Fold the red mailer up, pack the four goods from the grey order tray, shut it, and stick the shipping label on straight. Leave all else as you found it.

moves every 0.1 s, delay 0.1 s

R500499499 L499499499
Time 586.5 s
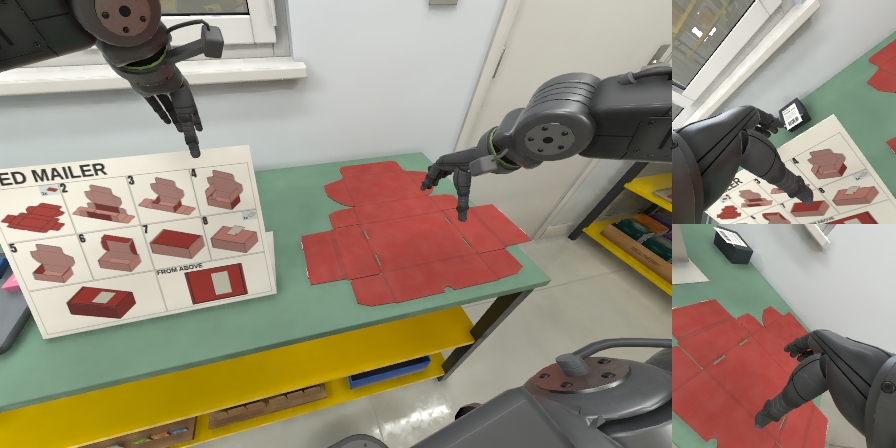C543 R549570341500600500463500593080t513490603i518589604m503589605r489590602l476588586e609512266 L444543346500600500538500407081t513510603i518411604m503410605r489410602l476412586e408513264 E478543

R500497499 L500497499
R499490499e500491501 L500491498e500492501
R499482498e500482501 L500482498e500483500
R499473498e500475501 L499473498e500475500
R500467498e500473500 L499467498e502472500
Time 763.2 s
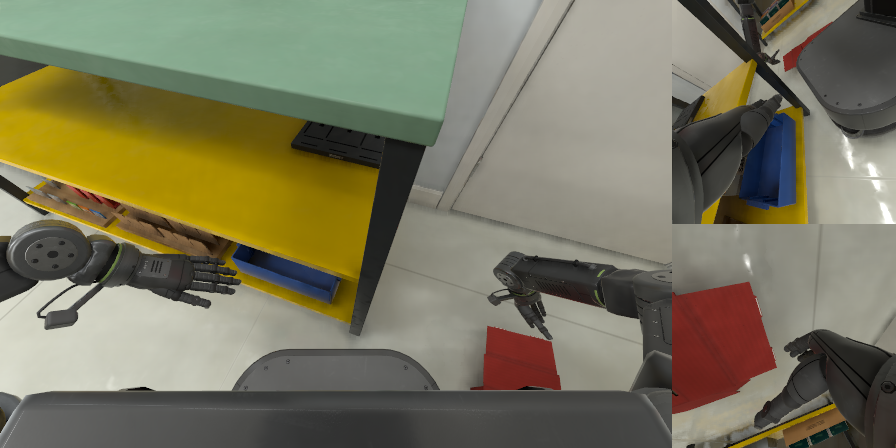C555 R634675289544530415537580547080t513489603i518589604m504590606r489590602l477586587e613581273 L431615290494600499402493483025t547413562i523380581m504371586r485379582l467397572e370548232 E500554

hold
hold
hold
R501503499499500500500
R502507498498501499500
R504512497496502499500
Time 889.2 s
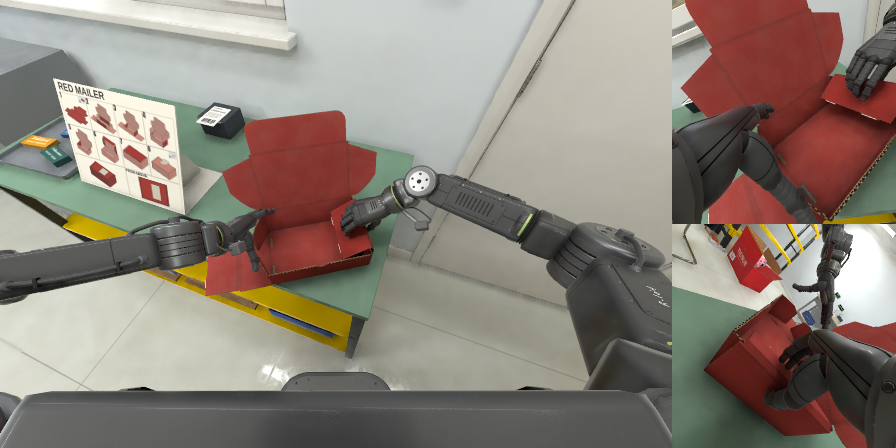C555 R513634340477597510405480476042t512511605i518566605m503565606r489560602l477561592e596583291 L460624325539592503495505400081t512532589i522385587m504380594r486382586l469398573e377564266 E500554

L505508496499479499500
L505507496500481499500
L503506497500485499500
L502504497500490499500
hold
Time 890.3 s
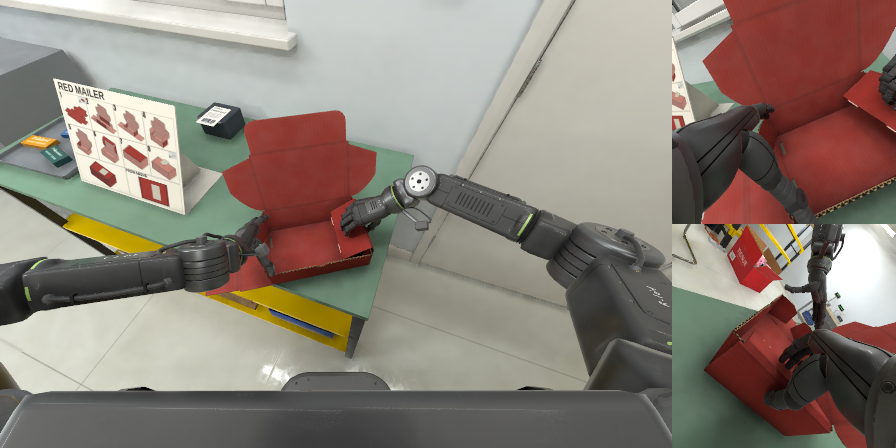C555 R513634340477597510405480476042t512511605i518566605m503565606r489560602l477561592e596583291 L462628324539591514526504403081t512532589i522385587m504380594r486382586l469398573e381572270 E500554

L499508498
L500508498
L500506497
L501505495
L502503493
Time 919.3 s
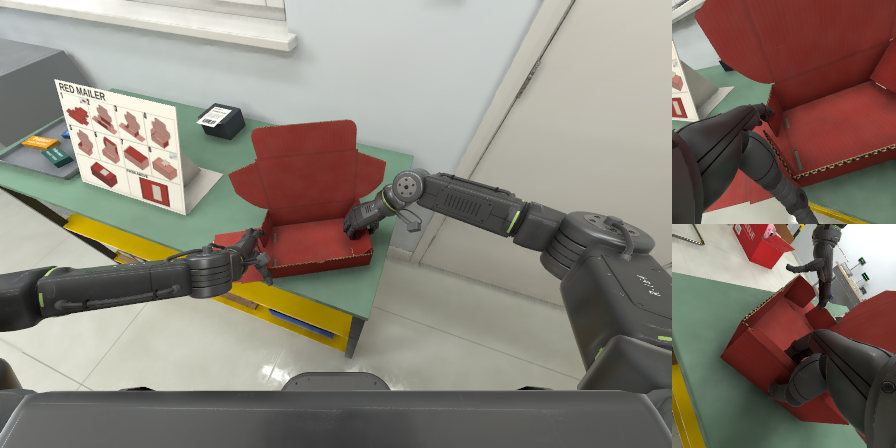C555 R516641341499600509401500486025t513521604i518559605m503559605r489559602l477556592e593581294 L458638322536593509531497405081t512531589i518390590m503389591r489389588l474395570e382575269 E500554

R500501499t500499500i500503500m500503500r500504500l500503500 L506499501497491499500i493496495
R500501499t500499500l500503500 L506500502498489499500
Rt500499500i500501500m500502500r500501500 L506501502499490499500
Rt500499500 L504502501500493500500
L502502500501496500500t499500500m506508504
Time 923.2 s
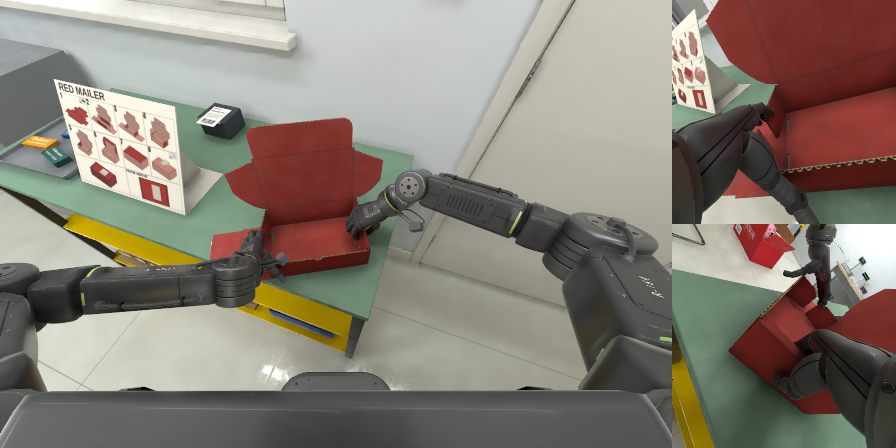C555 R518641341499600509401500486006t513535602i518553605m503554605r489559601l477555591e593581294 L461639324531593521548504412081t513531589i518390590m503389590r489389588l474395570e388582275 E500554

Ri499483493m500491496r500497500
Ri500482493m500490496r500497500 Lt501500500
Rm500489496l501498500 Lt502500500
Rr500497499
hold
Lt500500501i489491491
hold
Lt499500501
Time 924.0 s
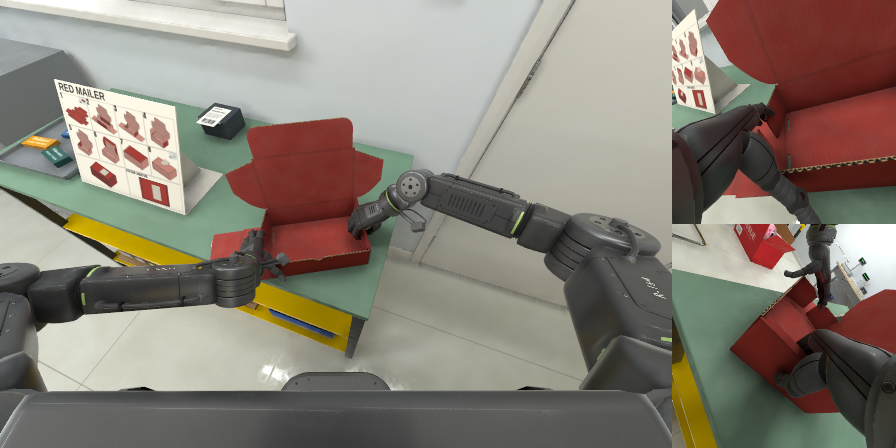C555 R519641341499600509401500486003t513537602i518553605m503553604r490555601l477554591e594580293 L462639324531593521548504412081t515532588i518390590m503389590r489389588l474395570e388582275 E500554

Lt498500501i489492490
R501500500
R501502500 Lt498499500
R500503499 Lt501500500
R500503499 Lm508512506
R500503499e499499501 Lt499499500
R500503499 Li488491490
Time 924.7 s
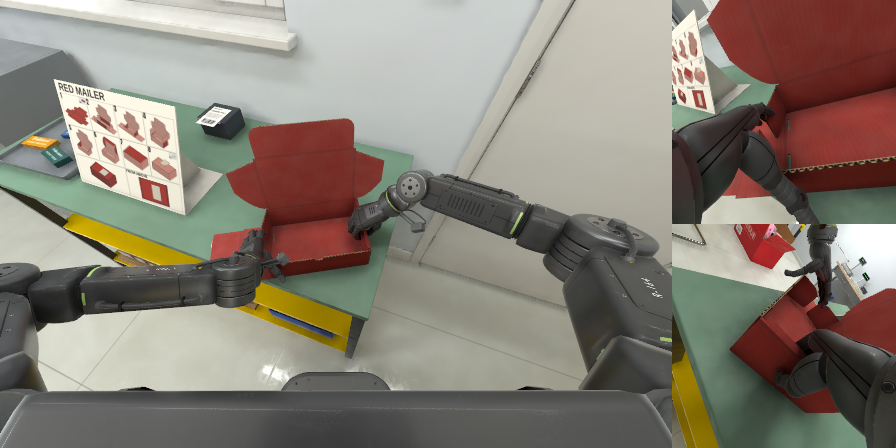C555 R519642341499600509401500486003t513537602i518553605m503553604r490554601l477554591e594581293 L461639324530593521548505412081t513531589i518390590m503389590r489389588l474395570e388582275 E500554

R500503499 Lm509513506
hold
Lt499500500
hold
Lm509514506
Lt501500500
Rt504522487r500498500l500498500
R501504499
R501506499
R500508500 Lm509515506
R500509500
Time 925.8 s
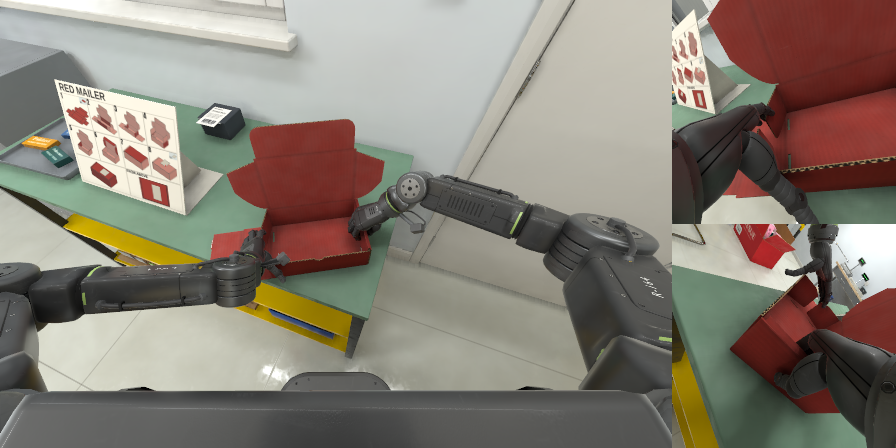C555 R519642342498600509401500486003t513537602i518552604m503553604r490554601l477553592e594581294 L462639324530593521548504412081t513531589i518390590m503388590r489389588l474395570e388582276 E500554

hold
Rt504525485i499484494m500492498r500497500l500498500
Li487492489
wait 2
R501510500m501492497r500496499l501497500
R501512500 Lm509515506
R501513500
R501515499 Li486491490
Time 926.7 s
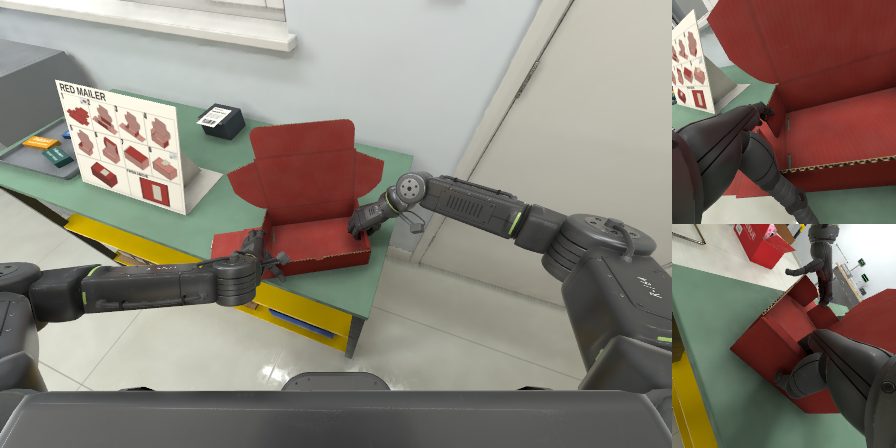C555 R519643342498600509401499485003t513536601i517552604m503552604r489553602l477553592e593581294 L461639324530593521547504412081t513531589i518391589m503389590r489389588l474395570e388582276 E500554

R501515499499501499500 Lt499500500m508516506
hold
hold
R501510500 Li486491489
R501506500
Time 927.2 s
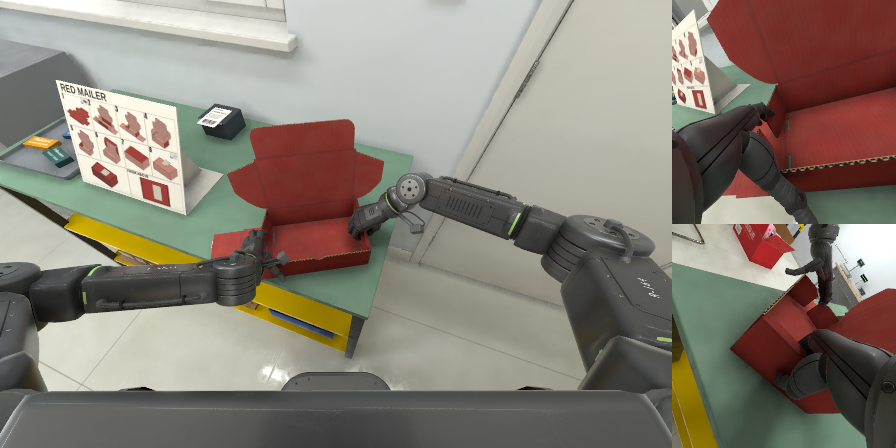C555 R519643342498600509401499486003t513536601i517551604m504552604r489553602l477553592e593582295 L461639325530593521547504412081t512531589i518390590m503389590r489389588l474395570e388582277 E500554

R501502500
R501500500
R501500500
hold
Lt501500500i485490489
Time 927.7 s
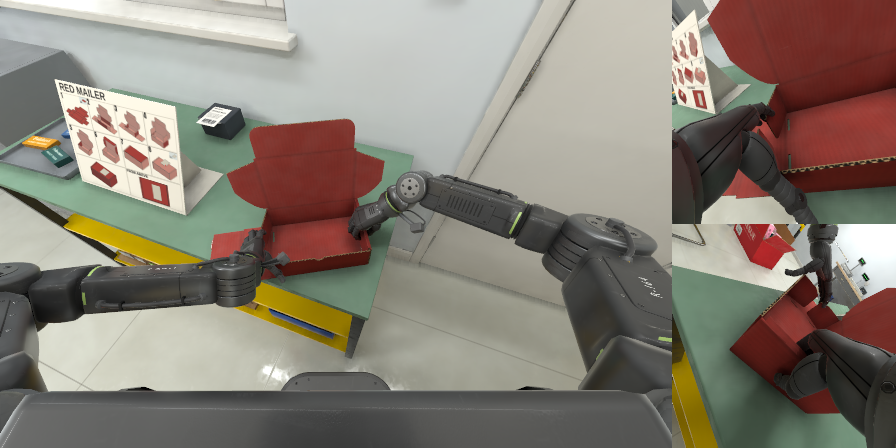C555 R519642342498600508401500486003t513536602i517552604m504552604r489553602l477553592e593581294 L462639324530593521548505412081t512531589i518391590m503389590r489389588l474395570e388582276 E500554

hold
Lm509516506
Li485491488
R499501499t502514494i500492497m500496498r500498499l500498500 Li485490486
R496500499t500499500i500499500m500499500r500499500l500499500
R494500499i500501500m500501500r500501500l500501500 Li485490487
Rt500499499i500502500m500502500r500502500l500502500
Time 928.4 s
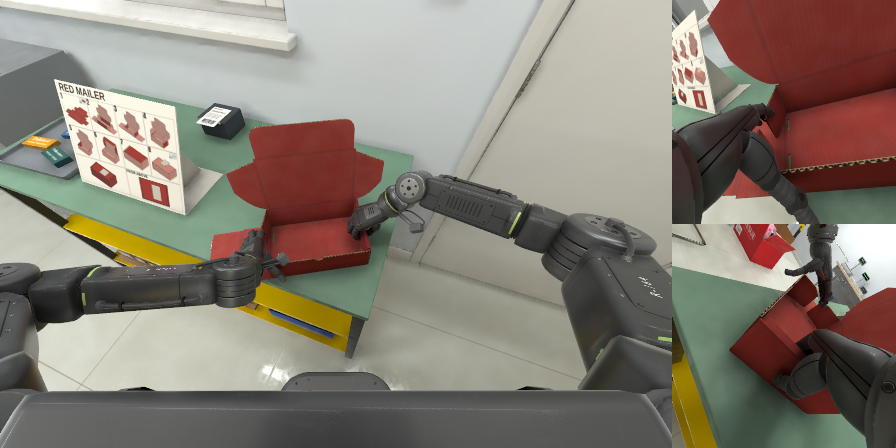C555 R518642341499600508401500486006t513534602i517552605m504553604r489553602l477553593e593581294 L461639324530593521548505412081t513531589i518390590m503389590r489389588l474395570e388582275 E500554

Rt500500499i500503500m500503500r500503500l500503500
Lt499500500i485491487
Rl500502500 Lm509516507
hold
Rt501502500
hold
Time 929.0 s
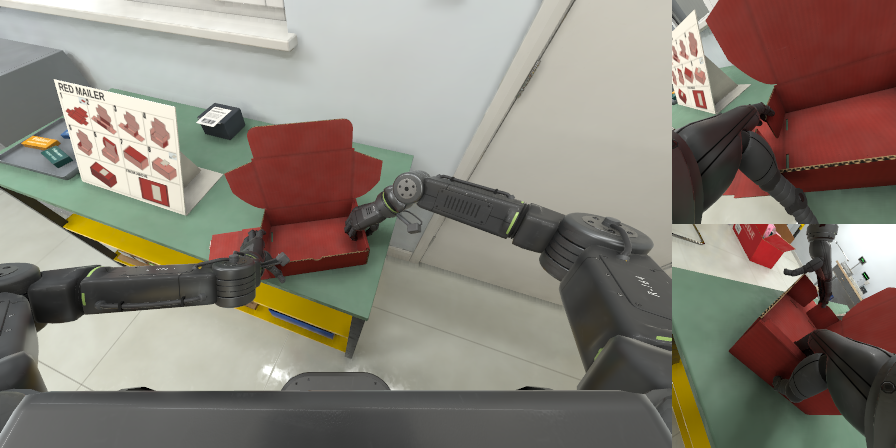C555 R517642341499600508401500486011t513532602i517556605m503556605r489556602l477556592e593581294 L461639324530593521548505412081t512531589i518390590m503389591r489389588l474395570e388582275 E500554

R500501499
R500502499t501502499
R500504499 Lt501500500i485490487
R500506498t501502499i500499500
R500507498
R500506498t500494502i501500500m500501500r501498500l500499499
R500505499t500498501i500498499m500499500r501496500l500497499
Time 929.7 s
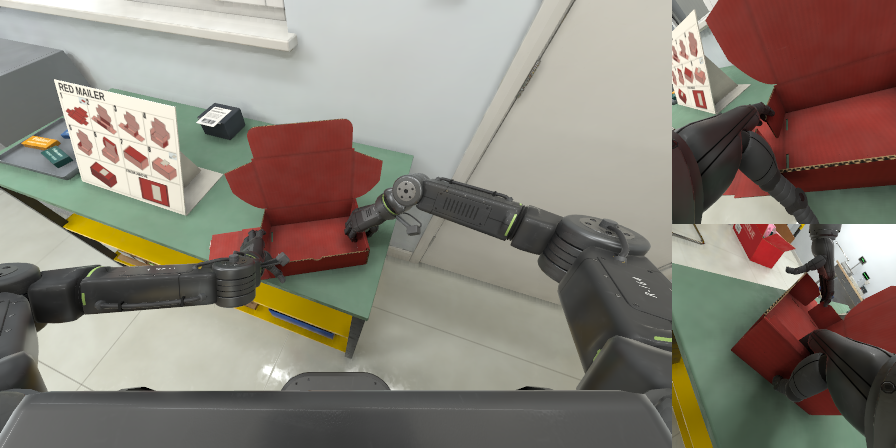C555 R517644341499600508401500486011t513532602i517556605m503556605r489556602l477556592e592582294 L461639324530593521548505412081t513531589i518390590m503389591r489389588l474395570e388582275 E500554

Rt501504499i500496499m500498500
Rt501509498i500494499r500498499
Rt500493502i500501501m500500501r500502500l500503500
Rt499490503 Li484490487
Rt499488502
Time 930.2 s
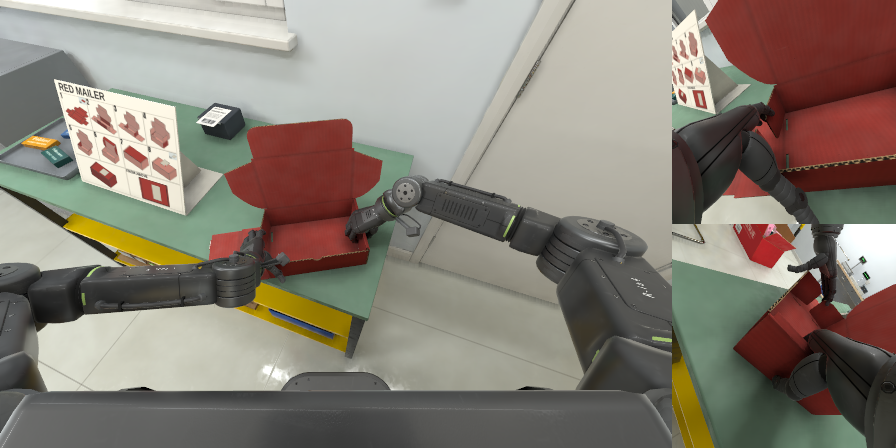C555 R517645341499600508401500486012t513530603i517554605m503555605r490555602l477555592e592582294 L461639324530593521548505412081t513531589i518390590m503389591r489389588l474395570e388582275 E500554

Rt500495501i500501501
Rt500499500m500499500
R501502499 Lm510516506
R501504499t500502499i500499499
R500505499r500499500 Lt499500500
R500505500t500501500m500498499
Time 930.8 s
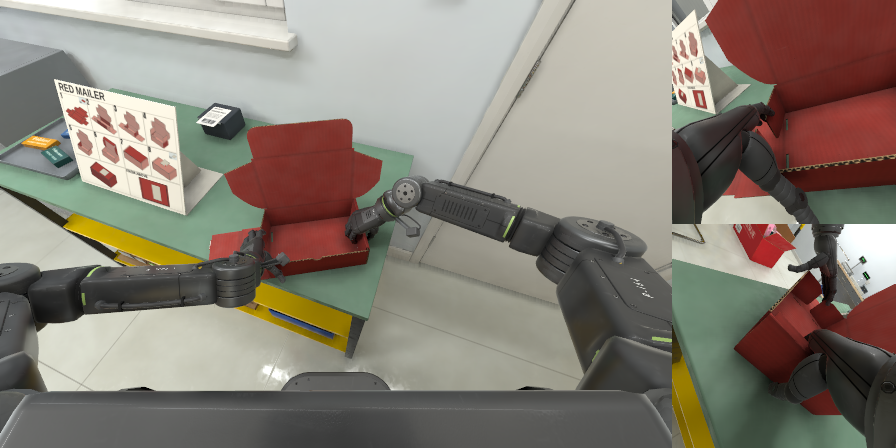C555 R517646341499600508401500486021t513523605i517556606m503556606r490556602l477557592e592583294 L461639324530593521548505412081t513531589i518390590m503389591r489389588l474395570e388582275 E500554

R500504500i500499500
Li484489487
hold
hold
Lt501500500
hold
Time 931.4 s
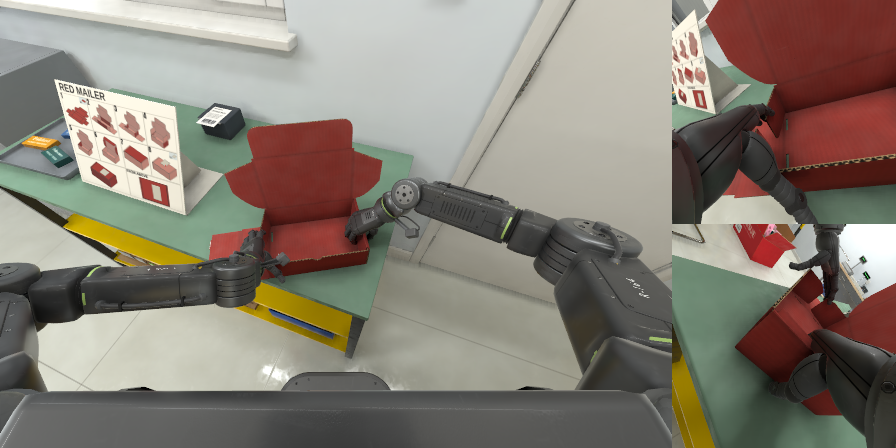C555 R517647341499600508401500486019t513524605i517555605m503555605r490556602l477557592e591583294 L461639324530593521548505412081t513531589i518389590m503389591r489389588l474395570e388582275 E500554

Li484490486
R500504500
R500505500
R501506500
R501507499 Li484491486
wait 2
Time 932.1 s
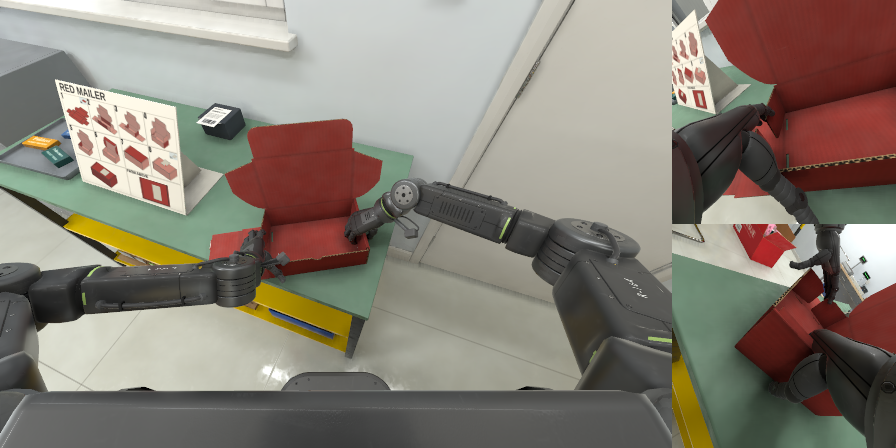C555 R517647342499600509401500486019t513524605i517555605m503555605r490556602l477557592e591584294 L461639324530593521548505412081t513531589i518390590m503389591r489389588l474395570e388582276 E500554

Li484490486
Rm500500501
hold
Rt500502500i500498500r500498500l500499500
Rt500506500i500495500r500495500l500495500
Rm500500499r500495500
Rt500506500i500494500r500500499l500495500
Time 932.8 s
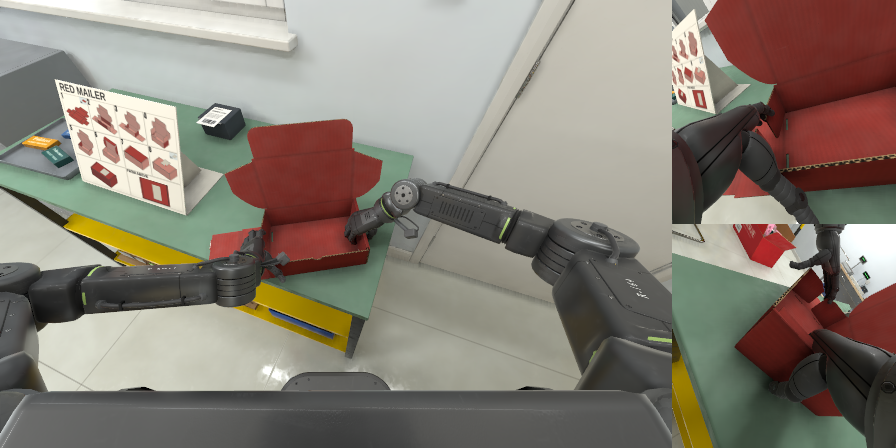C555 R517647342499600509401500486017t513525605i517555606m503555606r490554603l477556592e591584294 L461639324530593521548504412081t513531589i518390589m503389591r489389588l474395570e388582276 E500554

Rt500505500i500493500r500501499l500495500 Lt499500500
Rt500502500i500492499l500495500 Li483489487
Rt500500499i500490498l500501500
R503507500t500506498i500489498l500499500
Rt502520493i500485495m500496499r500499500l500498499 Li483490486
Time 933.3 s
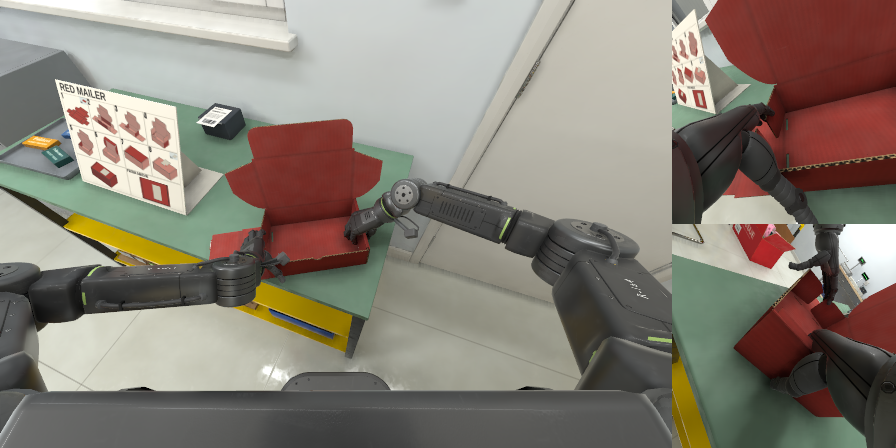C555 R517647342498600508401499486012t513529605i517552607m503555605r490554602l477550592e591584294 L462639324530593521548504412081t512531589i518390590m503389591r489389588l474395570e388582276 E500554

Rt504532485i499479491m500492497r500497499
R503507499t505536480i498475488m500491497r500496499 Lt501500500
Ri498480490l501498500
Rt505534480i498479490r500498500 Li483490485
Rr500498500l501497499
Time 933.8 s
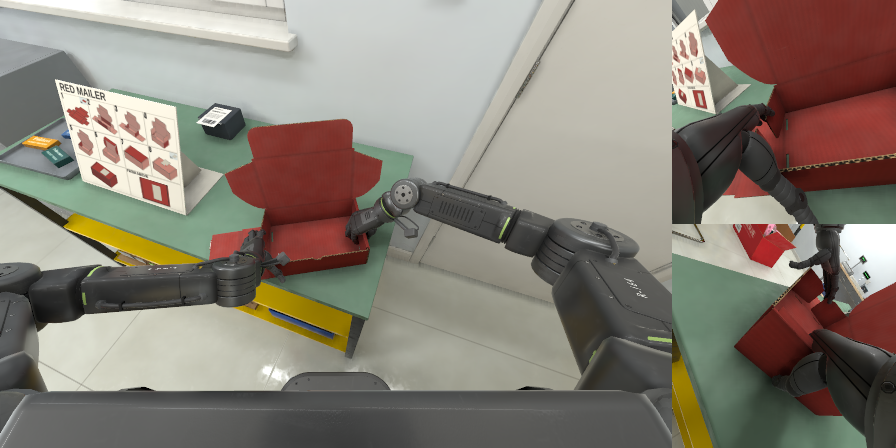C555 R517647342499600509401500486004t513533604i518548606m503550603r490551601l477550592e591584294 L461639324530593521548505412081t513531589i518390590m503389591r489389588l474395570e388582276 E500554

hold
Rt503530484i497482492m500497499l500497499
R502508498t502525488i498485493m500499499l500498500
R502510498t502521491i497487495m501500500
R502511497t501520492i495489495m500501500r500499500l500499500
R502512498t501518493i496490496
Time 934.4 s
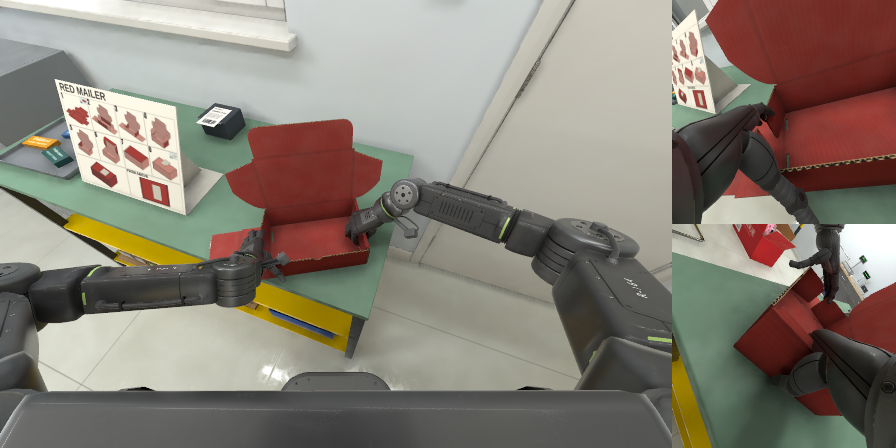C555 R517647342499600509401500486004t513532605i521548606m503550603r489550601l477549592e591584294 L461639324530593521548505412081t513531589i518390590m503389591r489389588l474395570e388582276 E500554

R502513498t501517493
Rt502516494i498491497m500501501 Lm511517506
Rt502515494 Lt499500501
hold
Rt502515495i499492497
Rt502515495 Lt499500500
hold
Rt502513496i500493498
R503511500t501505499i500497500 Lt500500499
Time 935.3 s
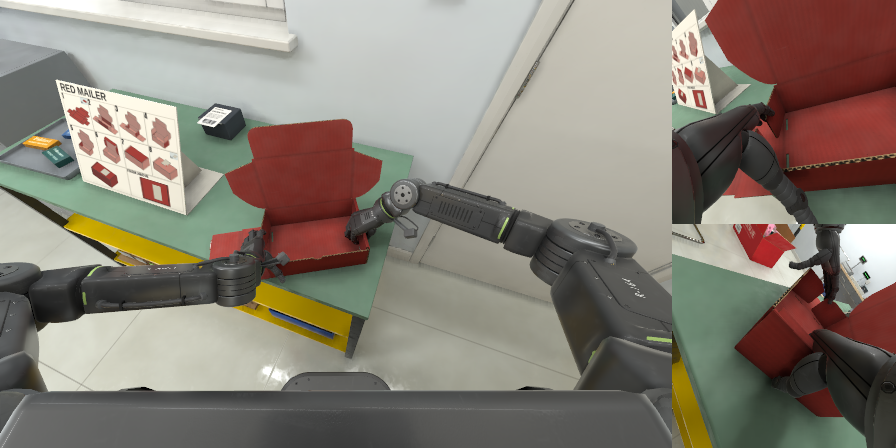C555 R517648342499600508401500486006t512531605i518547605m503552604r489550601l477549592e591584295 L461639324530593521547504412081t511531590i518390590m503389591r489389588l474395570e388582276 E500554

R503509500t500499500i500501500r500501500l500501500
R503507499m500501500e501499500 Lt499500499
R503505499t500498500i500503500m500503500r500503500l500502500 Lt500499500
Rt500498500i500503500m500504500r500503500l500503500 Lt501500500
Rt500495499i500506500m500505500r500505500l500506500
R502504499t500491500i500512500m500508501r500508500l500510500
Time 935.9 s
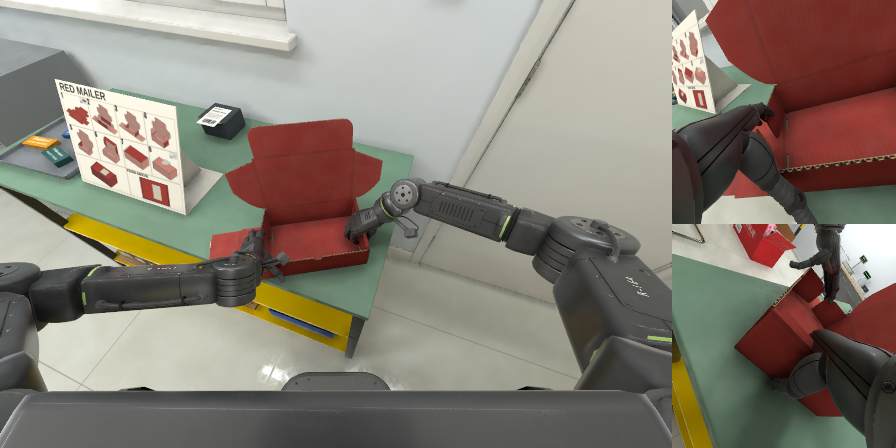C555 R517647342499600508401500486011t512528605i518549605m503555604r489553601l477552592e591583295 L462639324530593521548505412081t512531589i518390590m503389591r489389588l474395570e388582276 E500554

Ri499512500m500506501r500506501
Rt501495500i499510500m500503501
Ri499506500m500499500 Li482489485
Rm500498500
Rt500507500i501498500m500496500l500496500
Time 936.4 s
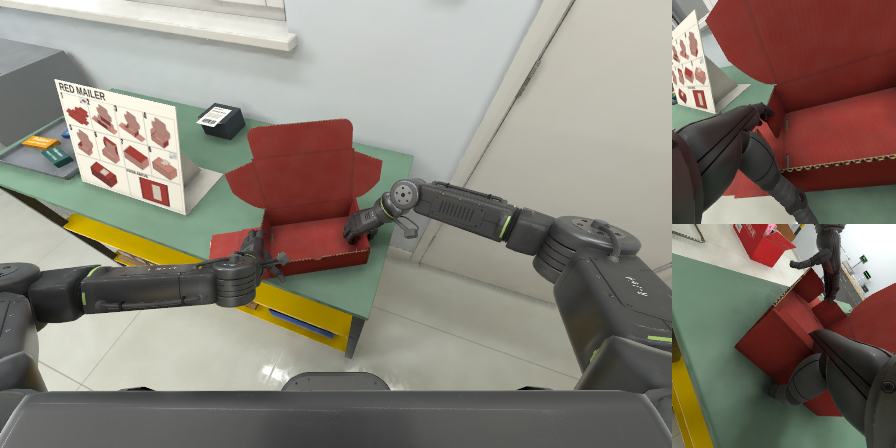C555 R517647341499600508401500486029t513520605i517563605m503561605r489560602l476561592e591583295 L461639324530593521548505412081t513531589i518390590m503389591r489389588l474395570e388582276 E500554

R502503499t500506500i501496500m500499500l500495500
R502502499l500495500
Rt500505500i500496500l501495500
Rt500504500i500496500l501500500
R501502499t500504500i500496500
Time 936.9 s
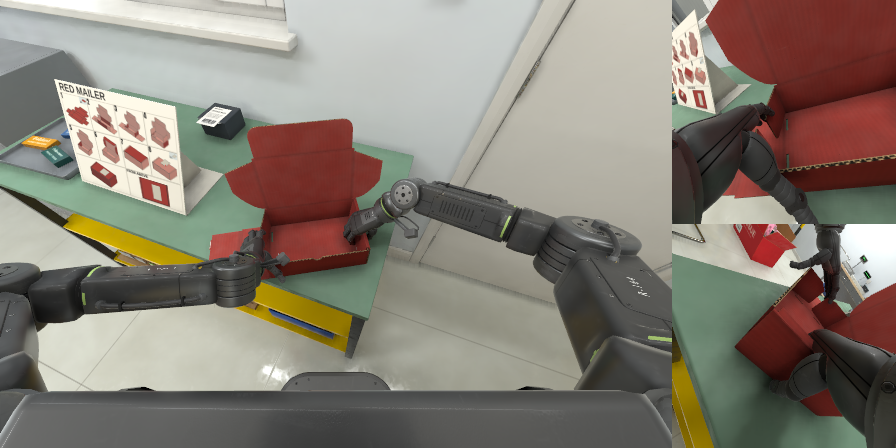C555 R517647341499600508401500486020t513527605i518559605m503560606r489560602l476556592e591583294 L461639324530593521548505412081t513531589i518390590m503389591r489389588l474395570e388582276 E500554

Rt500505500i500495500
Ri500501500
Ri500501500
Rt501513495i500492498m500496499r500497499l500499500 Lt501499501
Rt503525487i499483495m500492497r500496499
